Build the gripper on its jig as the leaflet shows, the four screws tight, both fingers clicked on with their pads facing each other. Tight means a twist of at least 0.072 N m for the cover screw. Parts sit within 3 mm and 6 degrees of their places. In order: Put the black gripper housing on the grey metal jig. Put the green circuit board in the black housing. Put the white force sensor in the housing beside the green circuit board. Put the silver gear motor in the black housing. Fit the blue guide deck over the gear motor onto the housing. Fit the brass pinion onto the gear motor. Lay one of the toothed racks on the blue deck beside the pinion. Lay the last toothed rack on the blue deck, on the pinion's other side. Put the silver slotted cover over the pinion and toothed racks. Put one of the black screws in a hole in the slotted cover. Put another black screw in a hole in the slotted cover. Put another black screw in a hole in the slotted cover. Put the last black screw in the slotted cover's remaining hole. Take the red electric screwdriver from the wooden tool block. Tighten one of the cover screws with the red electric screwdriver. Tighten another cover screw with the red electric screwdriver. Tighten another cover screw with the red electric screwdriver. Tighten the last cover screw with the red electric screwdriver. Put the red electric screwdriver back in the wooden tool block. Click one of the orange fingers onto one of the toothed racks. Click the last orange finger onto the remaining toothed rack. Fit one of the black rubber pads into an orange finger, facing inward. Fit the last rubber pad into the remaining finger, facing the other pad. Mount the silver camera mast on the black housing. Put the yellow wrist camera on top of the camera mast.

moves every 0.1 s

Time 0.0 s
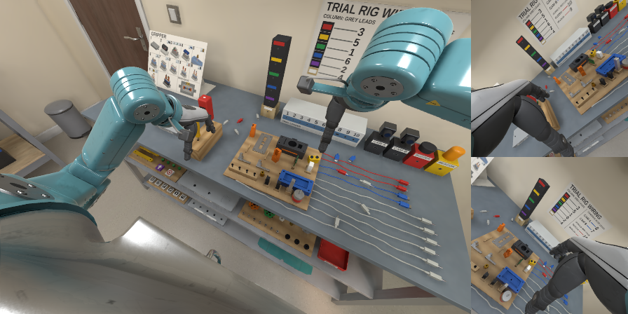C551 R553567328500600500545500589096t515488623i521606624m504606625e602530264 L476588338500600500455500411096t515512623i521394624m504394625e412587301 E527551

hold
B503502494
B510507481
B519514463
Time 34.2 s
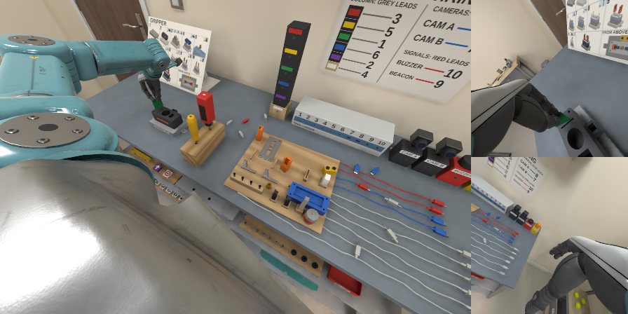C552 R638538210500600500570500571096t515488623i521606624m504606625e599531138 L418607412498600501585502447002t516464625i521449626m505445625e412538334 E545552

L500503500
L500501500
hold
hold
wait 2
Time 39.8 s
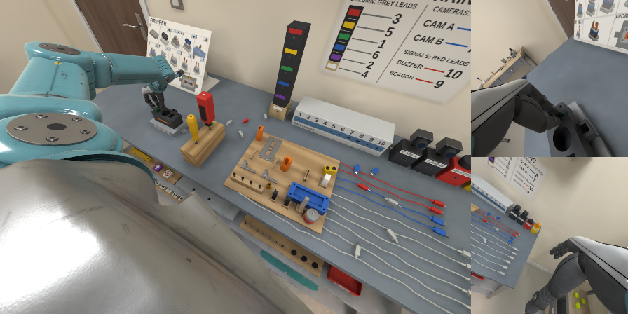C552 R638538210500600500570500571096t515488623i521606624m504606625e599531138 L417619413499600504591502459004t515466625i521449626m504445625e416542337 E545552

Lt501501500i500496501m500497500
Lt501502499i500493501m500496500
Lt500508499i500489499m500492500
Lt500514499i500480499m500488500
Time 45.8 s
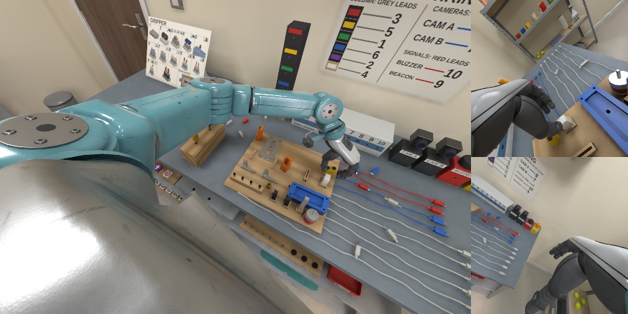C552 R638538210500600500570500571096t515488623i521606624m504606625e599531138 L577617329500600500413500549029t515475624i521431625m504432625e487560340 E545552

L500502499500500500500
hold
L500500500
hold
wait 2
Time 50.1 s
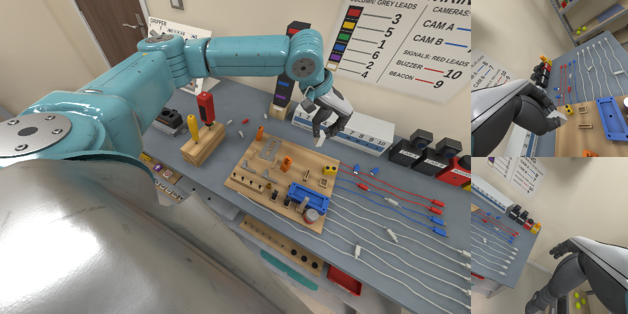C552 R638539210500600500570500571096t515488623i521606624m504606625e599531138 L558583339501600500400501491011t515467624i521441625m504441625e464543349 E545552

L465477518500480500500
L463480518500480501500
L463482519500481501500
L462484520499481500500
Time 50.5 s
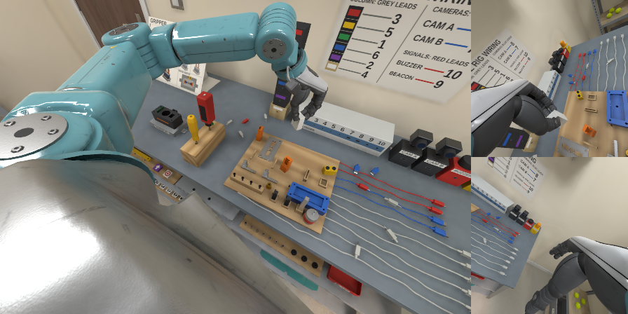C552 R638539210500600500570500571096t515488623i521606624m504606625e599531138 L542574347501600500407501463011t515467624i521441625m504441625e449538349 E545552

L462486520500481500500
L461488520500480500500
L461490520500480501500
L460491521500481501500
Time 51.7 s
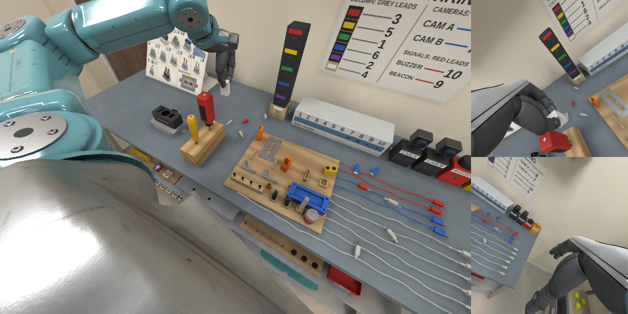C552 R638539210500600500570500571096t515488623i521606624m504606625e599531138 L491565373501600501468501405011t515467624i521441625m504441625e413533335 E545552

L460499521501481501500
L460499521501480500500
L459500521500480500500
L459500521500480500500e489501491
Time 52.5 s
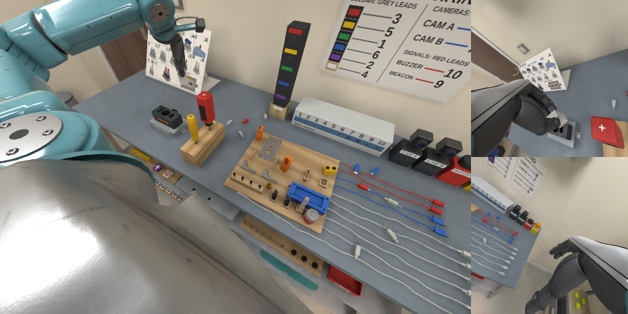C552 R638538210500600500570500571096t515488623i521606624m504606625e599531138 L456567391500600501525502403011t515467624i521441625m504441625e403532326 E545552

L463516519500480500500
L465521519501480500500
L468526517501480501500
L470531515500481501500
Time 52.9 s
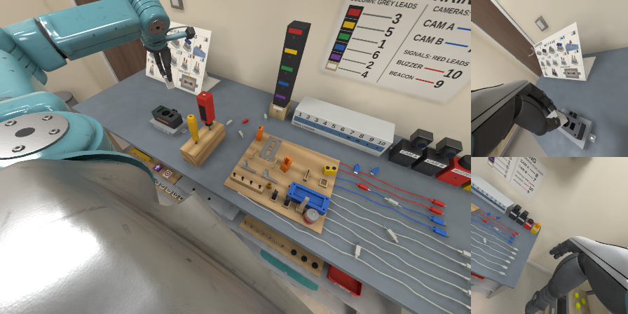C552 R638538210500600500570500571096t515488623i521606624m504606625e599531138 L443575398499600501549502413011t515467624i521441625m504441625e402532325 E545552

L475536512500481500500
L480539510501480500500
L486540508501481501500
L490540506500482501500
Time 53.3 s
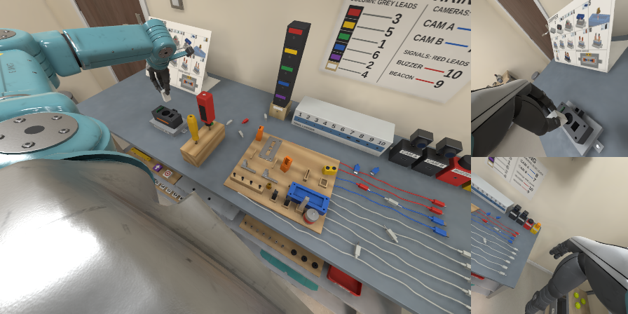C552 R638538210500600500570500571096t515488623i521606624m504606625e599531138 L434594402498600501574502433011t515467624i521441625m504441625e406534328 E545552

L493537503500484500500
L496531502501487500500
L498523501501491500500
L499516500500495500500
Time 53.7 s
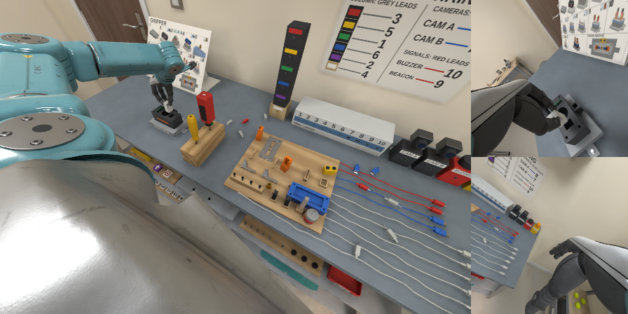C552 R638538210500600500570500571096t515488623i521606624m504606625e599531138 L432606403498600501584502446011t515467624i521441625m504441625e411537333 E545552

L500510500500497500500
L500505500
L500502500
hold
hold
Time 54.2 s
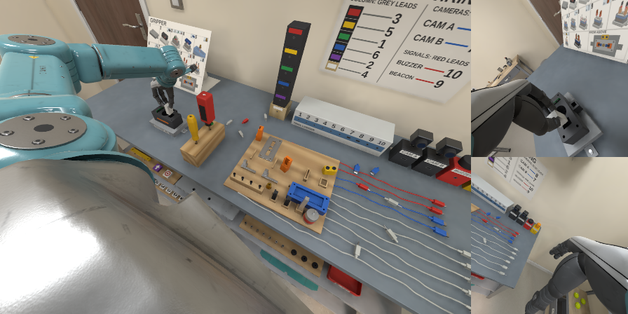C552 R638538210500600500570500571096t515488623i521606624m504606625e599531138 L432608403498600501585502448011t515467624i521441625m504441625e412538334 E545552

hold
hold
L500500500
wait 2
L500502501499500500500
L500505501498500499500
L500506501497500499500
L500506501498500499500
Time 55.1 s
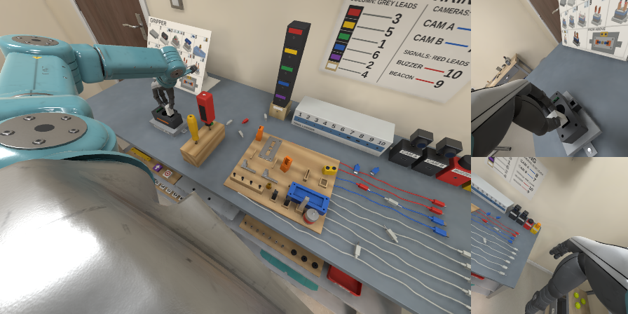C552 R638538210500600500570500571096t515488623i521606624m504606625e599531138 L432609404499600499585500448011t515467624i521441625m504441625e413538334 E545552

L500505501
L500503500
L500502500
L500502500
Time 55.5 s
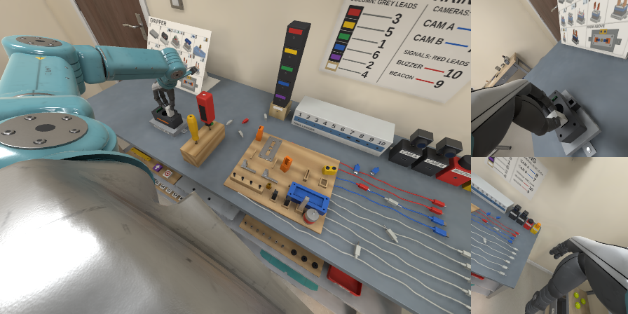C552 R638538210500600500570500571096t515488623i521606624m504606625e599531138 L432611404500600498585499448011t515467624i521441625m504441625e413539335 E545552

L500502500
L500502500
hold
hold
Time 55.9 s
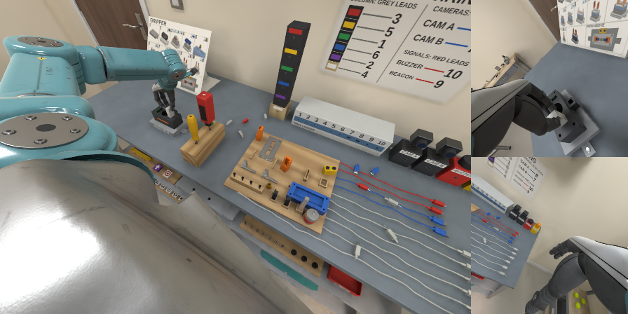C552 R638538210500600500570500571096t515488623i521606624m504606625e599531138 L432612404500600498585499448011t515467624i521441625m504441625e413539335 E545552

hold
L499501500
L499503500
L500505500
L500505500
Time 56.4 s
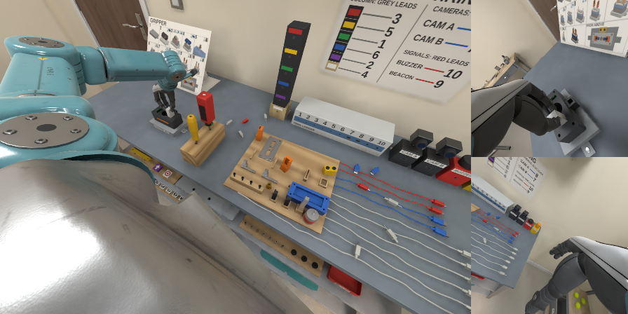C552 R638538210500600500570500571096t515488623i521606624m504606625e599531138 L432613404500600498585499448011t515467624i521441625m504441625e414539335 E545552

L500505500
L500505500
L500505500
L500505500
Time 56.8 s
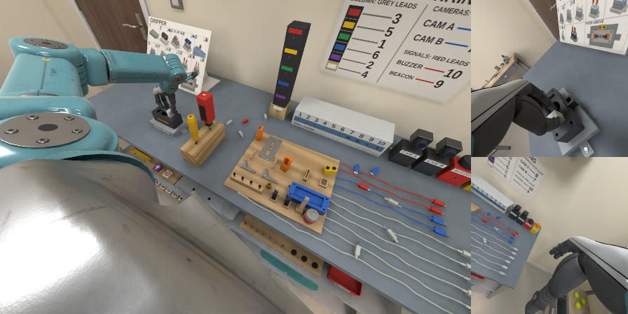C552 R638538210500600500570500571096t515488623i521606624m504606625e599531138 L432615404500600498585499448011t515467624i521441625m504441625e414540335 E545552

L500505500i499507498
L500505500
L500505500
L500506500
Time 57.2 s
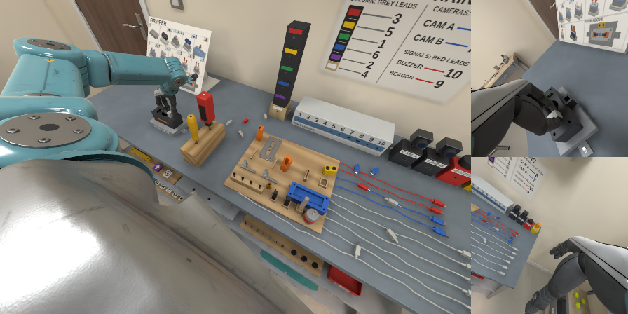C552 R638538210500600500570500571096t515488623i521606624m504606625e599531138 L432617404500600498585499448011t515467624i521441625m504441625e415540336 E545552

L500505500
L500503500
L500502500
hold
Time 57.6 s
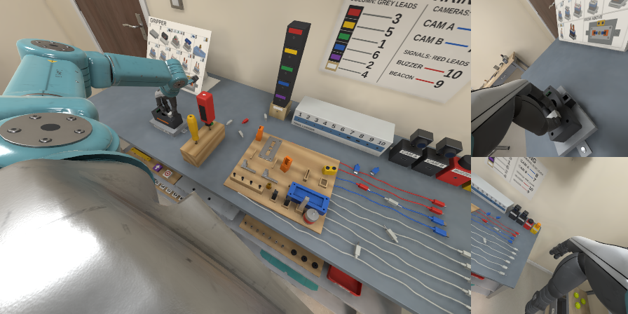C552 R638538210500600500570500571096t515488623i521606624m504606625e599531138 L432619404500600498585499448011t515467624i521441625m504441625e415541336 E545552

hold
hold
Lt501494498i500504499m500502499
Lt500501500i500501500m500501500
Li500499500m500499500
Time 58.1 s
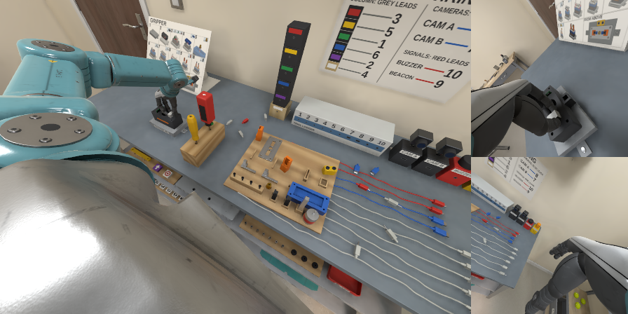C552 R638538210500600500570500571096t515488623i521606624m504606625e599531138 L432619404500600498585499448013t515469624i521441625m504440625e415541336 E545552

Lt500501500i500498500m500498500
L500500500499500500500t500501500i500497500m500497500
Lt500502500i500497500m500497500
L500500500t500508500i500489500m500491500
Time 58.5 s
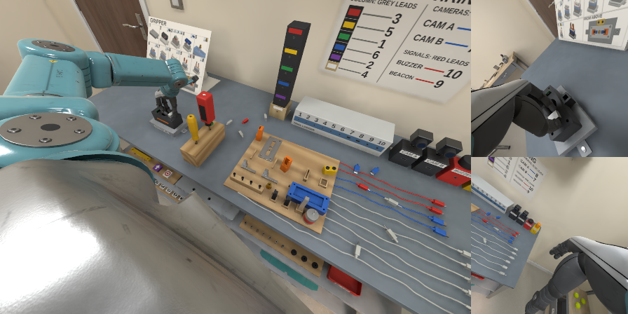C552 R638538210500600500570500571096t515488623i521606624m504606625e599531138 L432619404500600497585499448017t515470624i521438625m504438625e415541336 E545552

Lt500513500i500482500m500486500
Lt501514500i500478499m500485500
Li500489500
Li500498500
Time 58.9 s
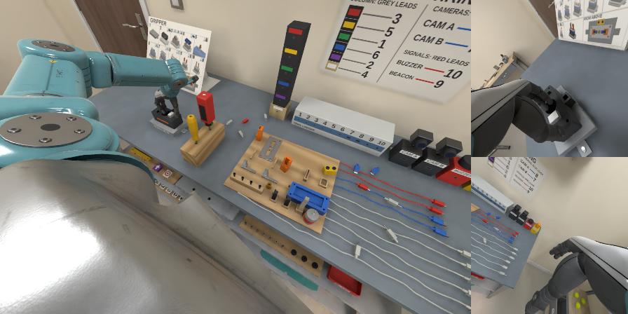C552 R638538210500600500570500571096t515488623i521606624m504606625e599531138 L432619404500600497585499448049t515484624i521418625m504422625e415541336 E545552

Lt500502500
hold
Li500501500
L500494500
L500484500
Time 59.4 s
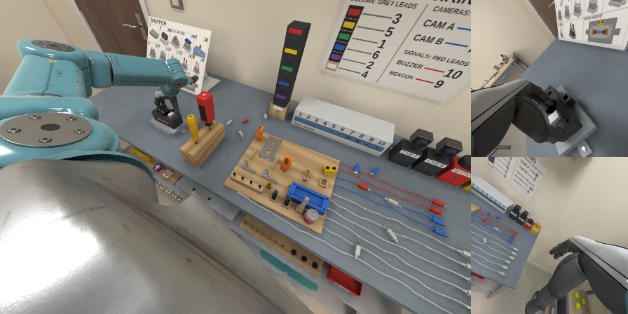C552 R638538210500600500570500571096t515488623i521606624m504606625e599531138 L432618404500600497585499448051t515486624i521420625m504421625e415541336 E545552

L502471499500502500500
L504461499500507500500
L507454498500513500500
L511451495500517500500
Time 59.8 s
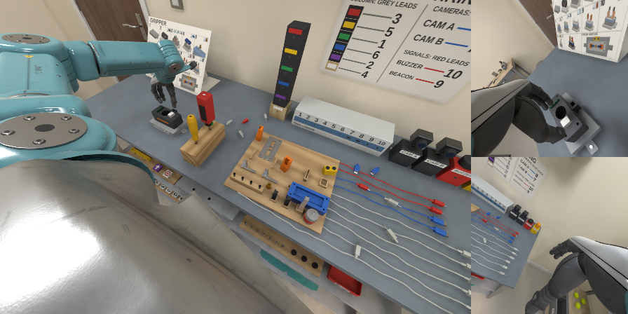C552 R638538210500600500570500571096t515488623i521606624m504606625e599531138 L434603403500600498580499439051t515486624i521420625m504421625e410536332 E545552

L518451493500518500500
L525453491500519500500
L532459489500520500500
L538466487500520500500
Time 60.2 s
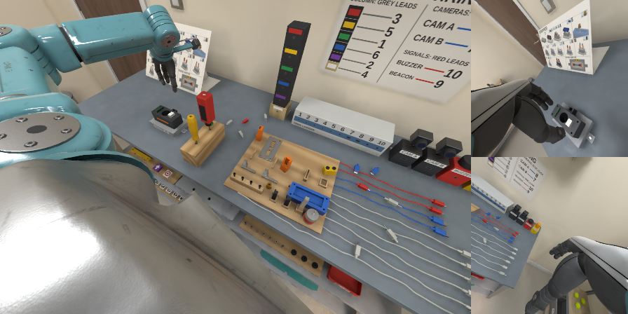C552 R638538210500600500570500571096t515488623i521606624m504606625e599531138 L442585400499600499563500422051t515486624i521420625m504421625e406533329 E545552

L543473485500519500500
L547480483499519499500
L549487481499519499500
L550493480500519500500
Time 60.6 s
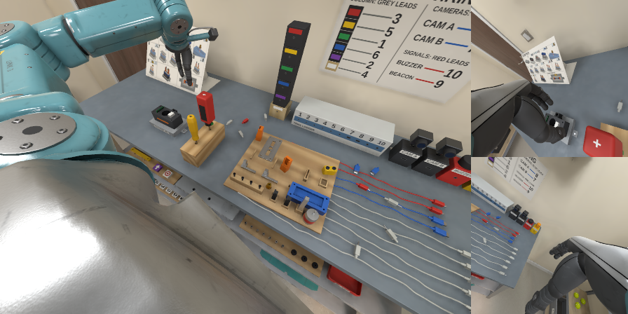C552 R638538210500600500570500571096t515488623i521606624m504606625e599531138 L463574392499600499535499406051t515486624i521420625m504421625e409533332 E545552

L550497478500520500500
L549499476500520500500e515501512
L548500474499519499500e516499512
L547501473499519499500e517499513
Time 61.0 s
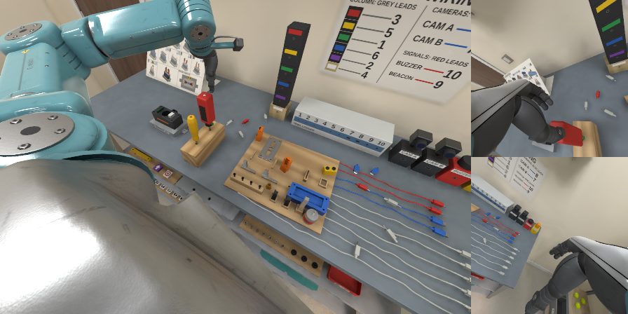C552 R638539210500600500570500571096t515488623i521606624m504606625e599531137 L481573384498600500510500400051t515486624i521420625m504421625e416535337 E545552

L546502471500520499500
L545502469500520500500
L544502467499519500500
L542503465499519499500
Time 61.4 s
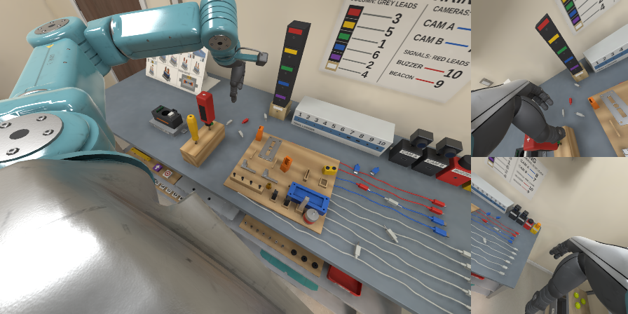C552 R638538210500600500570500571096t515488623i521606624m504606625e599531138 L503574370498600500478499402051t515486624i521420625m504421625e425535342 E545552

L540505463500520499500
L538505462500520499500
L537506461500519500500e526501510
L536507460500519500500e529500509
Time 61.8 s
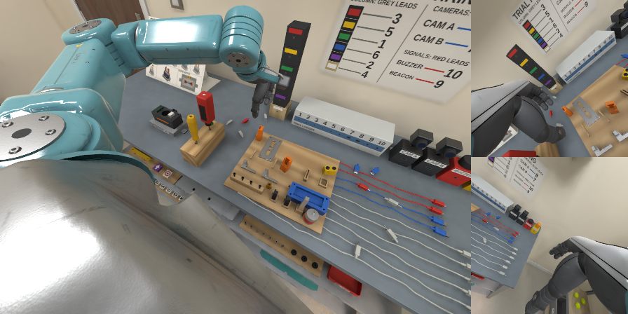C552 R638538210500600500570500571096t515488623i521606624m504606625e599531138 L520576353499600500451500413051t515486624i521420625m504421625e436536347 E545552

L534508459499520500500
L532510457499520499500
L530512456499519499500
L529513456500519499500
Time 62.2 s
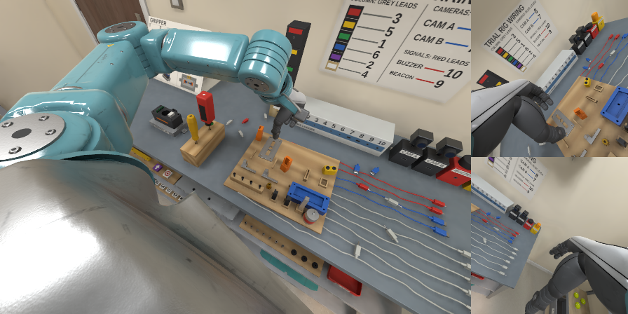C552 R638538210500600500570500571096t515488623i521606624m504606625e599531138 L532579338499600500431500428051t515486624i521420625m504421625e450538349 E545552

L528515456500520500500
L526518456500520500500e534510499
L525521457499519500500e532510498
L524524458499519499500e530514496
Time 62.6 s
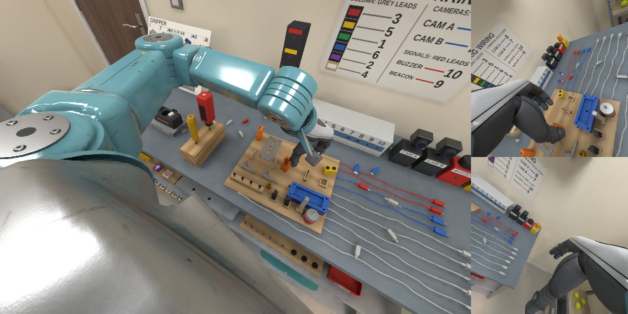C552 R638538210500600500570500571096t515488623i521606624m504606625e599531138 L544586319499600501413500451051t515486624i521420625m504421625e464543349 E545552

L522529461499520499500e528518493
L520534465500519500500e524521493
L517537471500518500500e519521492
L513537479499516499500e510520493
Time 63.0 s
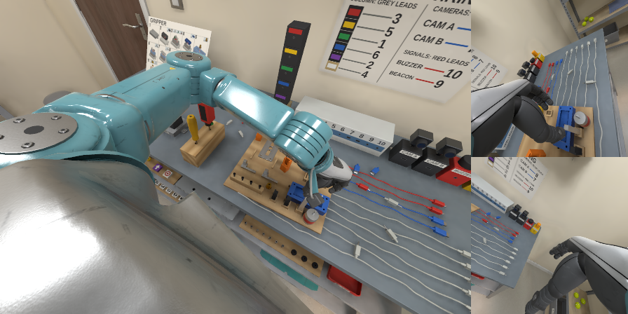C552 R638538210500600500570500571096t515488623i521606624m504606625e599531138 L554601302499600501402499480051t515486624i521420625m504421625e475551346 E545552

L508534487499514499500
L504530493500511499500
L502523496500508499500
L501517498500504500500
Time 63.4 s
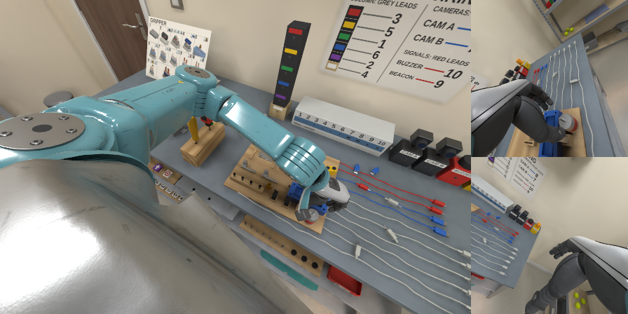C552 R638538210500600500570500571096t515488623i521606624m504606625e599531138 L556614298500600500400500497051t515486624i521420625m504421625e476557344 E545552

L501510499500502500500
L500505499
L500502500
hold
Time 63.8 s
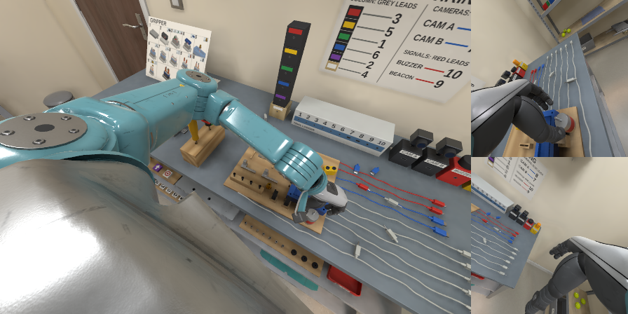C552 R638538210500600500570500571096t515488623i521606624m504606625e599531138 L557617297500600500400500499051t515486624i521420625m504421625e476559344 E545552

hold
hold
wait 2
L500506500
L500513500
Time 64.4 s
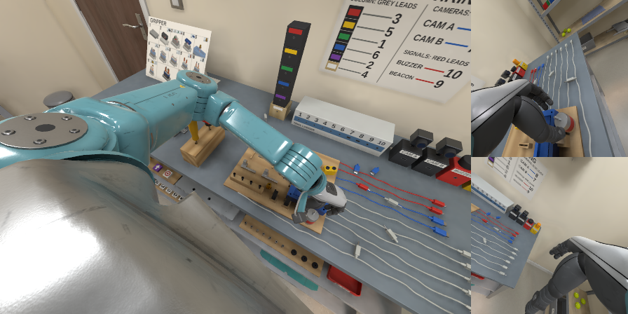C552 R638538210500600500570500571096t515488623i521606624m504606625e599531138 L557618297500600500400500499051t515486624i521420625m504421625e476559344 E545552

L500517500
L500517500
L500515500
L500511500
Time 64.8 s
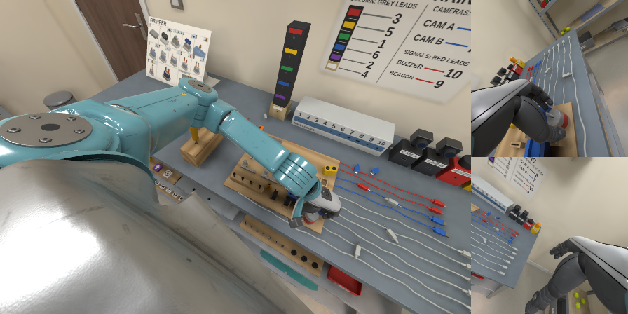C552 R638538210500600500570500571096t515488623i521606624m504606625e599531138 L557625297500600500400500499051t515486624i521420625m504421625e476563342 E545552

L500506500
hold
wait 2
Lt500495500i500505500m500505500
hold
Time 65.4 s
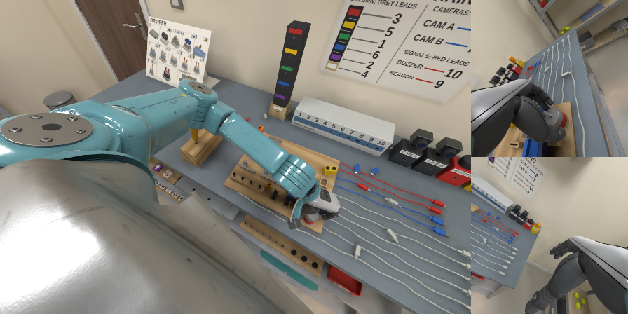C552 R638538210500600500570500571096t515488623i521606624m504606625e599531138 L557626297500600500400500499049t515485624i521421625m504422625e476564342 E545552

Lt500495500i500505500m500505500
Lt500496500i500505500m500505500
Lt500496500i500505500m500505500
Lt500496500i500505500m500505500
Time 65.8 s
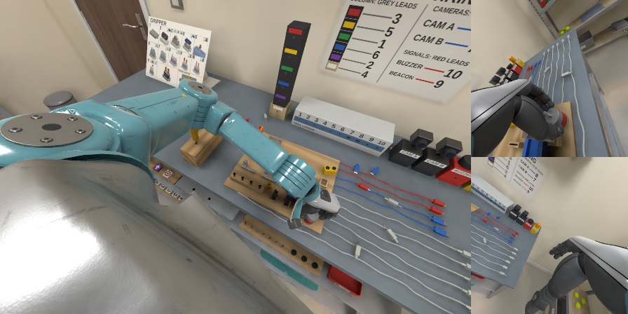C552 R638538210500600500570500571096t515488623i521606624m504606625e599531138 L557626297500600500400500499036t515480624i521428625m504429625e476564342 E545552

Lt500496500i500505500m500505500
Lt500496500i500505500m500503500
Lt499500500i500505500m501500500
Lt500495499i500502499m501502499
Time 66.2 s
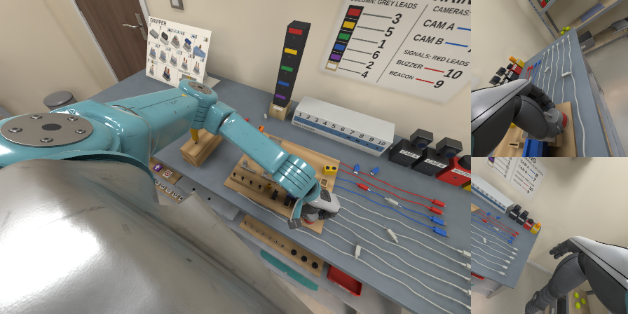C552 R638538210500600500570500571096t515488623i521606624m504606625e599531138 L557626297500600500400500499031t515478625i521432626m504431626e476564342 E545552

Lt501488497i500505498m500505498
hold
L500498500i500506499
L500496500
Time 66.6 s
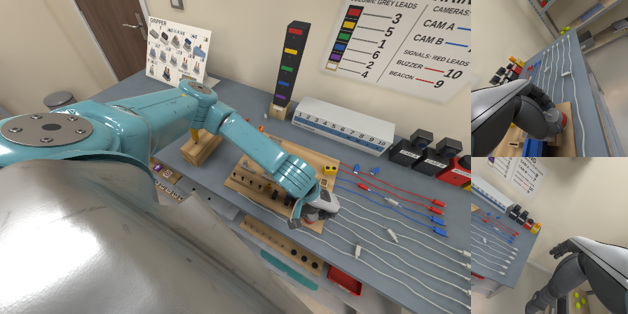C552 R638538210500600500570500571096t515488623i521606624m504606625e599531138 L557626297500600500400500499029t516476624i521432625m504431625e476564342 E545552

L500489500i500507499e501491503
L500480500e502486505
L500469501t500489498m501505499e502482507
L500460501t501487497i499508497m501506498e501478508
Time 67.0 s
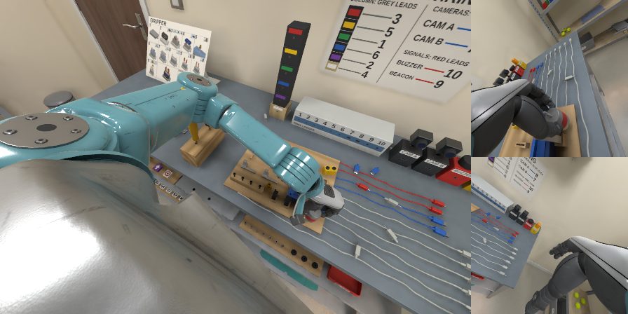C552 R638538210500600500570500571096t515488623i521606624m504606625e599531138 L556618297500600500400500499029t516476624i522432625m504432625e476559344 E545552

L498452504499499500500t501485496i499509497e499473508
L495448508499498500500e494469509
L490448515500496500500m500506498e488468509
L486451523500494500500e480470508
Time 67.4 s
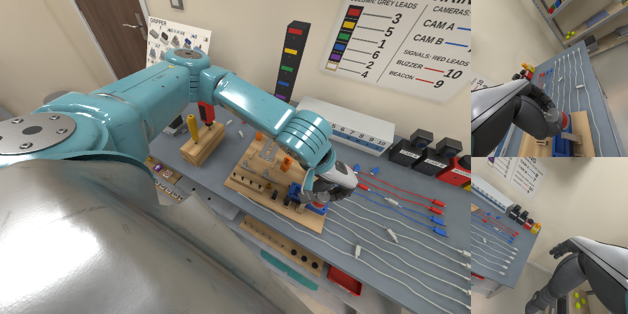C552 R638538210500600500570500571096t515488623i521606624m504606625e599531138 L554597301501600500400501496029t516476624i521433625m504432625e473547348 E545552

L482457530500492501500e471473508
L479463536500492501500e465476506
L476468539500492500500e459481503
L475473542500492500500e457485500
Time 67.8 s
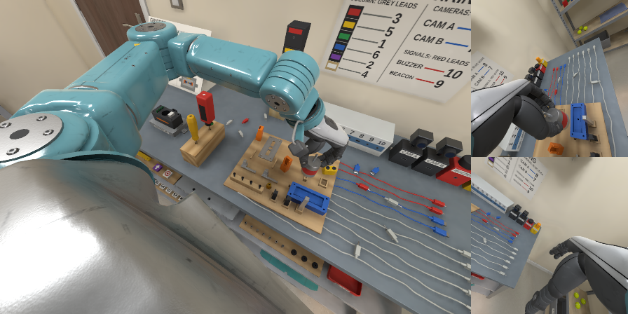C552 R638538210500600500570500571096t515488623i521606624m504606625e599531138 L545581315500600500401500484029t516476624i521433625m504432625e458537350 E545552

L473477544500492500500
L472481545500493501500
L471483545500493501500
L470485545500492500500
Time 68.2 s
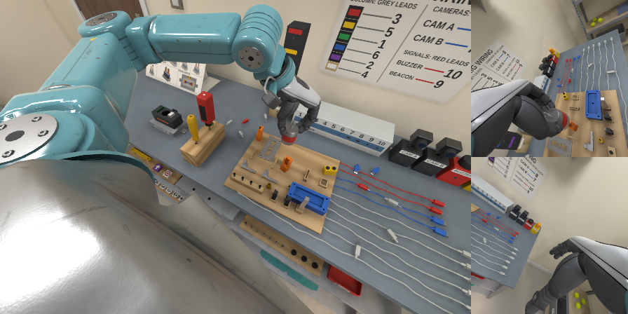C552 R638538210500600500570500571096t515488623i521606624m504606625e599531137 L534573334500600499403500474029t516476624i521433625m504432625e440534348 E545552

L468487544501492500500
L466490543501492501500
L465491543500492501500
L463493542500492500500
